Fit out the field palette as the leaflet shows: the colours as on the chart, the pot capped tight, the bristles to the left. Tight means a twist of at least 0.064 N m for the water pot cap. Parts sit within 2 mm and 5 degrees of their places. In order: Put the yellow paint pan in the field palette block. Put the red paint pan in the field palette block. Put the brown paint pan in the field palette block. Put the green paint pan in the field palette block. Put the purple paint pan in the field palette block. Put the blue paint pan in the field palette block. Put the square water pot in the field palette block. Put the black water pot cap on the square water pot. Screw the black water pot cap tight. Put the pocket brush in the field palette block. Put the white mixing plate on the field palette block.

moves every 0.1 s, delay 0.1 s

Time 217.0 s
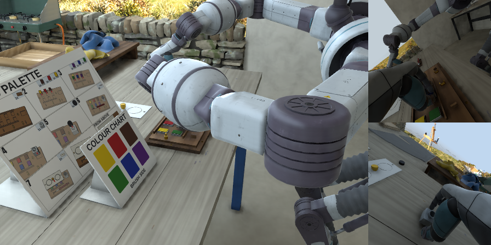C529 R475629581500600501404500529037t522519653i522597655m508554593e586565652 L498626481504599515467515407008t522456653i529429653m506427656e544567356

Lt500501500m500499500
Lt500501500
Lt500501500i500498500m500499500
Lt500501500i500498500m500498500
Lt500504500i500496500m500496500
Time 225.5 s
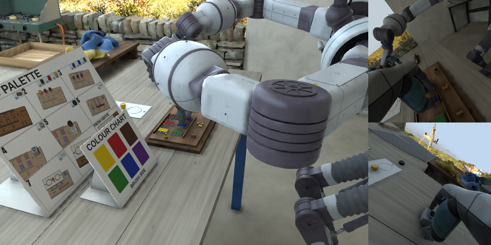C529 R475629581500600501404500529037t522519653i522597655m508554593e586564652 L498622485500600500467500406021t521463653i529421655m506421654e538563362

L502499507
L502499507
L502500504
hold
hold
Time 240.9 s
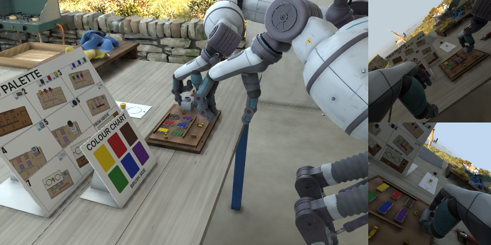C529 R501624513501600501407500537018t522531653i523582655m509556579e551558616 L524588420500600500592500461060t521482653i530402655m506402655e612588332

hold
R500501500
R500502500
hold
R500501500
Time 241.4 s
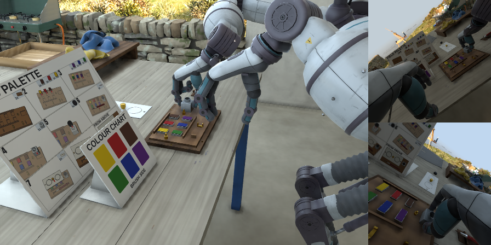C529 R501625513501600501407500537018t521531653i523582655m509556579e551558616 L524588420500600500592500461060t521482653i530402655m506402655e612588332

R500501500
R500502500
hold
R500501500
R500501500
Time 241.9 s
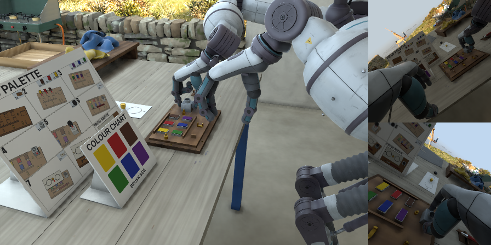C529 R501626513501600501407500537018t521531653i523582655m509556579e551559616 L524588420500600500592500461060t521482653i530402655m506402655e612588332

Rt503514497i502486496
R500502500
hold
R500502500
R500503500
hold
R500500500
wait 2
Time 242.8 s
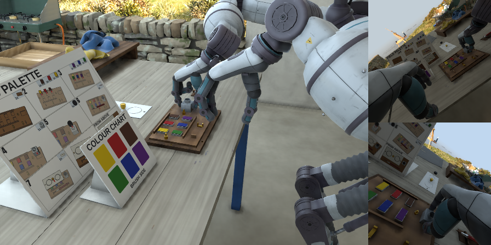C529 R501626513501600501407500537018t522531653i523582655m509556579e551559617 L524588420500600500592500461060t521482653i530402655m506402655e612588332

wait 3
Rt502514497i502487497
Rt501507499i501494499
Rt500499500i499500500
Ri500501500
Rt500499500
hold
Rt500499500i500501500
Rt500495500i499506500m500500501
Rt500492500i499509500m500499507
Rt500495500i499507500m500500507
Rt500499500i500502500m500500507
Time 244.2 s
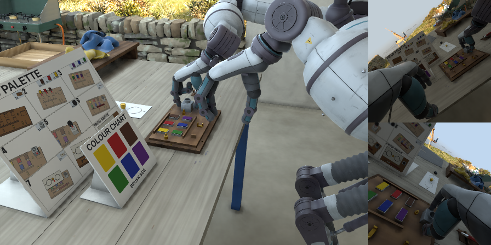C529 R501626513501600501407500537028t522524653i522590655m509555581e551559616 L524588420500600500592500461060t521482653i530402655m506402655e612588332

Rm500500507
Rm500499506
hold
Rm500500502
hold
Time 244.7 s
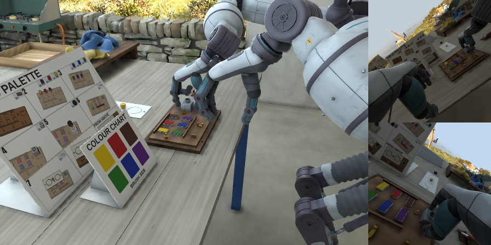C529 R501626513501600501407500537030t522523653i522592655m509554592e551559616 L524588420500600500592500461060t521482653i530402655m506402655e612588332

hold
R500497500
R501493500
R501487500
R501482499
R499474500
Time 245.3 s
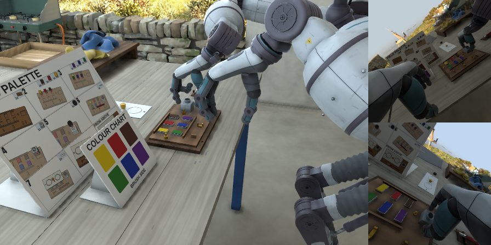C529 R501622513501600500407500537030t522523653i522592655m509555593e551558617 L524588420500600500592500461060t521482653i530402655m506402655e612588332

R495470502e504482502
R483473505500499500500e504484501
R470482508500498500500e503492502
R460492510500498500500e501499501
R456499512500498500500t500501500e500503501
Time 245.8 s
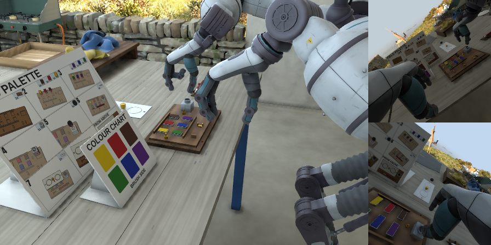C529 R493611515501600501406500535030t522523653i522592655m509555593e552552617 L524588420500600500592500461060t521482653i530402655m506402655e612588332

R455502512500498501500e499505500
R456503513500498501500e498506499
R456502513500498501500e497505497
R455502513500498501500i500499500e497505497
R456502512500497501500e496505495
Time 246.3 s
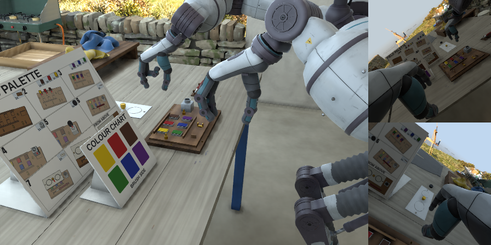C529 R471611522501600501405501532029t522524653i522592655m509555593e551554616 L524588420500600500592500461060t521482653i530402655m506402655e612588332

R457503511t500501500e494506492
R457503512500498501500i500499500e494507492
R456503512500498501500e493507490
R455502512500498502500e493505489
R455502512500498502500t500501500i500499500e492506487
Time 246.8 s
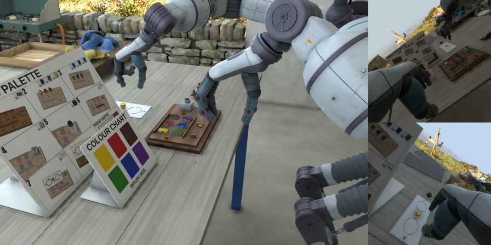C529 R449612528502600501404501528028t522525653i522591655m509555593e548556612 L524588420500600500592500461060t521482653i530402655m506402655e612588332

R456502511500498501500e491506484
R456501510499498501500i500499500e490507482
R456503510499498501500e489509480
R456505510500498502500t499501500e488508477
R457505510501498502500
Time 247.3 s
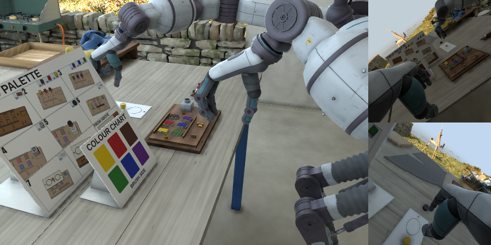C529 R427613533502600500403502525027t522525653i522590655m509555593e543559603 L524588420500600500592500461060t521482653i530402655m506402655e612588332

R460506510500498502500
R469515509
R479524507500499501500
R489527503
R496524501
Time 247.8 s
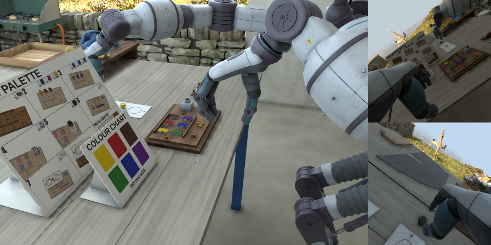C529 R411620538501600501402501522026t521526653i522590655m509555593e537565591 L524588420500600500592500461060t521482653i530402655m506402655e612588332

R500517500e499505501
R501510500e500501502
hold
hold
hold
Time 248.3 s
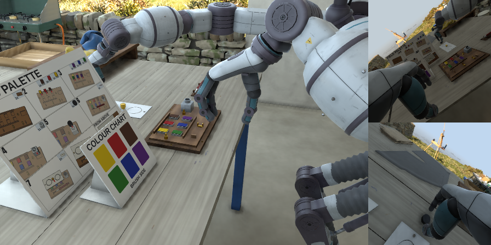C529 R411626538500600501402500522026t521526653i522590655m509555593e537568591 L524588420500600500592500461060t521482653i530402655m506402655e612588332

hold
R500502500
R500504500
R500507501
R499508501
R499509500
R499509500
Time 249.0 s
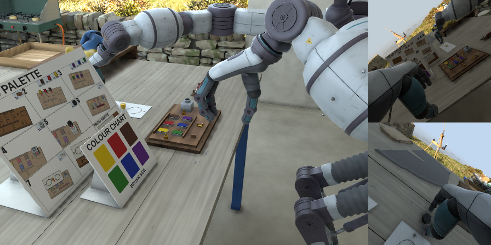C529 R410628538500600501402500522026t521526653i522590655m509555593e537570591 L524588420500600500592500461060t521482653i530402655m506402655e612588332

R500508500
R499506500
hold
hold
R500501499
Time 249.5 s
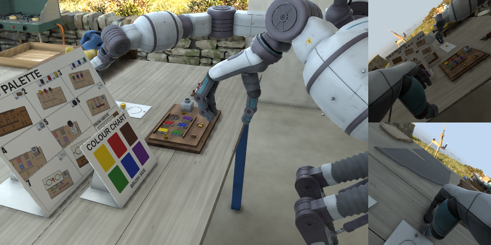C529 R410632538500600501402500522025t521526653i522589655m509555593e537572590 L524588420500600500592500461060t521482653i530402655m506402655e612588332

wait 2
R500500500t500502500i500498500
Rt500505499i500494499m500500498
R500500501t501509498i501490498m500499496
Rt501509498i502490498
Rt501507499i501494499m500500496
Rt500505500i500496500m500500496
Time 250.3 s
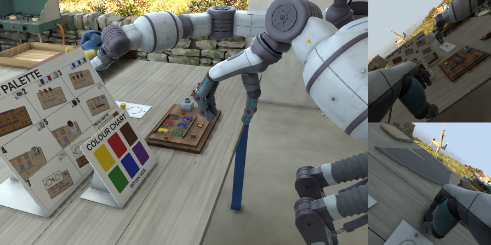C529 R410632538500600501402500522013t522534652i523581653m509554589e537572591 L524588420500600500592500461060t521482653i530402655m506402655e612588332

Rm500500496
Rt500505499i501494499m500500496
Rt500507499i501493499m500500496
Rm500500496
Rm500500497
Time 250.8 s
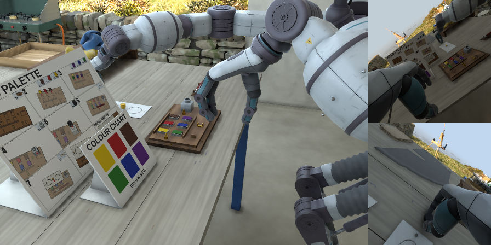C529 R410631538500600501402500522012t522535652i523580654m509554583e537572591 L524588420500600500592500461060t521482653i530402655m506402655e612588332

Rt501508498i501492498m500501497
hold
Rm500502499
hold
R500499500
R501497500
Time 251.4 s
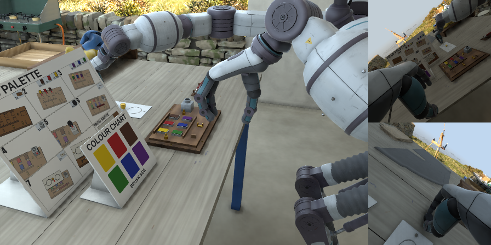C529 R410631538500600501402500522012t522535653i523580654m509556579e537572591 L524588420500600500592500461060t521482653i530402655m506402655e612588332

R501493500
R501487500
R501480500
R503475500
R510474498e504482508
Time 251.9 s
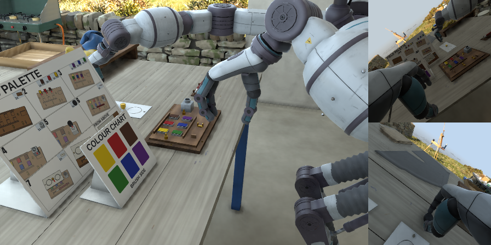C529 R411625538500600501402500522012t522535652i523580654m509556579e537569591 L524588420500600500592500461060t521482653i530402655m506402655e612588332

R520477494
R530483492
R535492490
R537495491e511492524
R538495489e511492522
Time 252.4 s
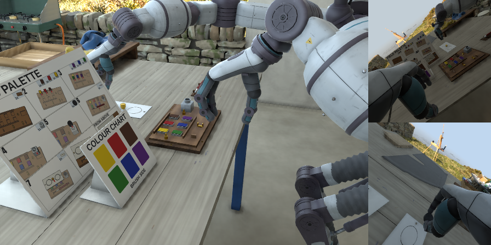C529 R423616535499600501402499522012t522535652i523580654m509556579e541563600 L524588420500600500592500461060t521482653i530402655m506402655e612588332

R540495488e511491520
R540496488e510494518
R539496490e510494517
R539498490e509495515
R539496489e508493512
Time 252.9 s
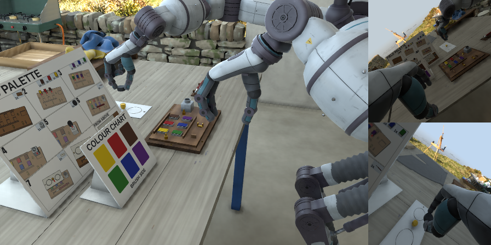C529 R443614529499600501402499522012t522535652i523580654m509556579e547559610 L524588420500600500592500461060t521482653i530402655m506402655e612588332

R540496488e508495512
R541495489e507494510
R541497490e508493511
R540496491
R540497489
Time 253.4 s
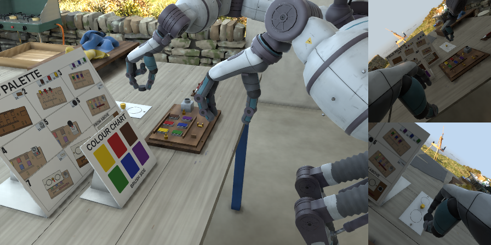C529 R463612524499600501402499522012t522535652i523580654m509556579e551556617 L524588420500600500592500461060t521482653i530402655m506402655e612588332

R539497489
R538497489e504494504
R538496489e504490503
R538496489
R539496489
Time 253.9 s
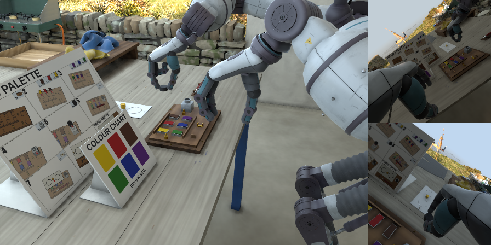C529 R482610519499600501402499522012t522535652i523580654m509556579e554553620 L524588420500600500592500461060t521482653i530402655m506402655e612588332

R539495489
R536498489e500493497
R530505490
R521512493
R511518496
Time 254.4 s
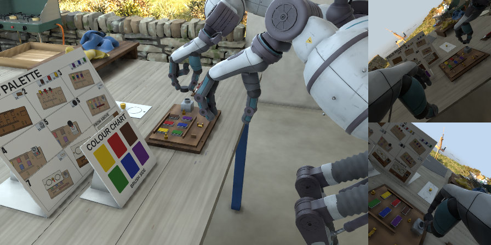C529 R500610513500600501402499522012t522535652i523580654m509556579e555551621 L524588420500600500592500461060t521482653i530402655m506402655e612588332

R503515499
R500511500
R500506500
hold
hold
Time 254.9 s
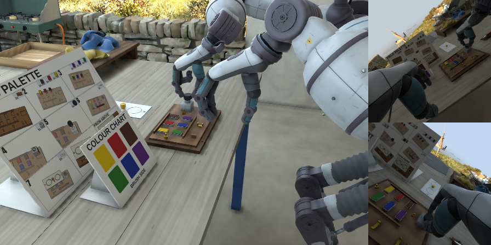C529 R501616513500600501402500522012t522535652i523580654m509556579e554555621 L524588420500600500592500461060t521482653i530402655m506402655e612588332

hold
hold
R499501499
hold
R499502500
R499501500
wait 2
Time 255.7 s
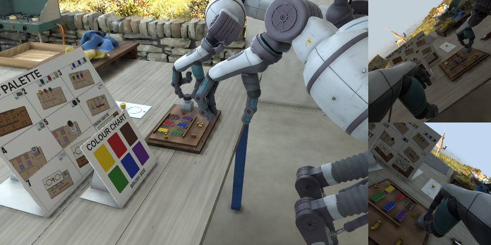C529 R501617513500600501402500522012t522535652i523580654m509556579e554555620 L524588420500600500592500461060t521482653i530402655m506402655e612588332

R500500500
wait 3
R500501500
R501501501
R501502501
hold
hold
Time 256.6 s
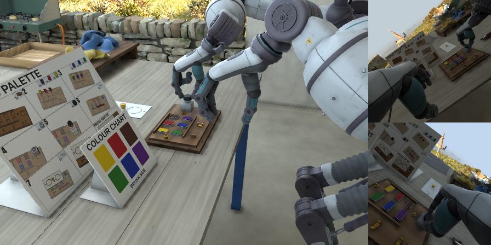C529 R501617513500600501402500522012t522535652i523580654m509556579e554556621 L524588420500600500592500461060t521482653i530402655m506402655e612588332

R500501499
hold
hold
R499500500
hold
hold
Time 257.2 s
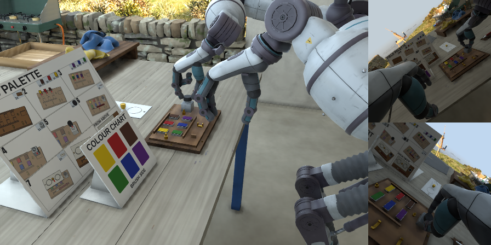C529 R501617513500600501402500522012t522535652i523580654m509556579e554556620 L524588420500600500592500461060t521482653i530402655m506402655e612588332

R500501500
hold
hold
R500501500
hold
hold
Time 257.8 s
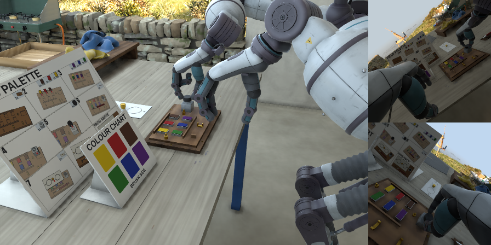C529 R501618513500600501402500522012t522535652i523580654m509556579e554556620 L524588420500600500592500461060t521482653i530402655m506402655e612588332

R500501500
hold
R500502499t502508499
hold
R501501500e500497499
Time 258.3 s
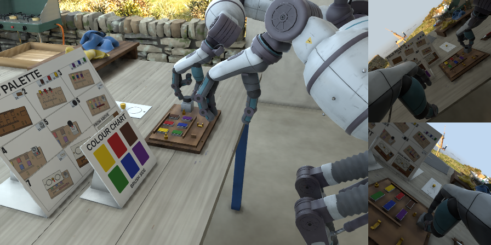C529 R501618513500600501402500522012t522535653i523580654m509556579e553557620 L524588420500600500592500461060t521482653i530402655m506402655e612588332

hold
R500502500
hold
R500500500
hold
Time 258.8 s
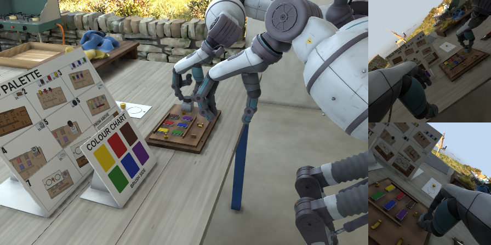C529 R501618513500600501402500522012t523535653i523580654m509556579e553556620 L524588420500600500592500461060t521482653i530402655m506402655e612588332

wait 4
Rt501511498i502489498
Rt501503499i501497499m500500502
Rt500495500i500505500m500500503
Rt497495500i502505500m500500503
Rt491498500i509502500m500500503
Rt484504500i514496500m500500503
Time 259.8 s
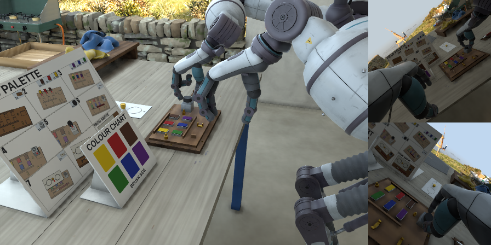C529 R501618513500600501402500522017t522532653i524584654m509556581e554556620 L524588420500600500592500461060t521482653i530402655m506402655e612588332

Rt483509500i516492500
Rt489510500i510491500m500500502
Rt498510500i502491499
Rt506511500i495489498
Rt509511499i493489497m500500501
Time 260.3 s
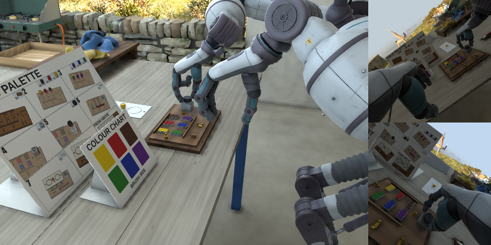C529 R501618513500600501402500522003t503541653i542574654m509556585e553556620 L524588420500600500592500461060t521482653i530402655m506402655e612588332

Rt509506500i495493498
Rt510505500i495494498m500500501
Rt511504499i495495497
Rt512505498i494495497
Rt513506498i493494497m500500501
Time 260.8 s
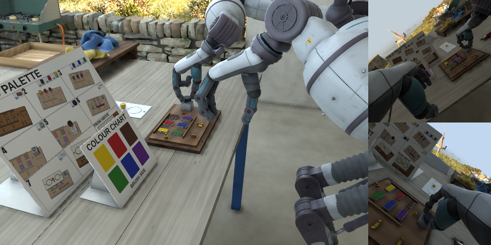C529 R501618513500600501402500522003t508541654i537574655m509556586e554556620 L524588420500600500592500461060t521482653i530402655m506402655e612588332

Rt512507497i492494497
Rt512509497i493493497
Rt511510497i494491497
Ri496490497
Rt502499500i497502500
